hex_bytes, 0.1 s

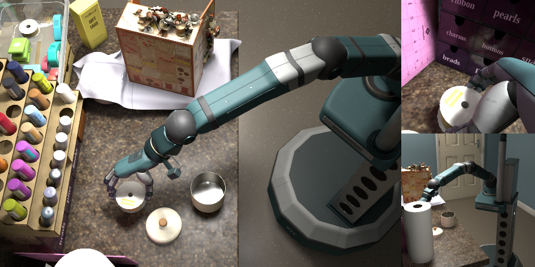R -177 1078 369, -8 89 -44, -100 -6 6, 65, tips 15 7 124, 21 87 126, 4 88 125. Camera 1157, -1 90 45, 100 1 0

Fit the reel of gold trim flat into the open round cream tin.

80D70278B8028087D979C800800800800800800800800800
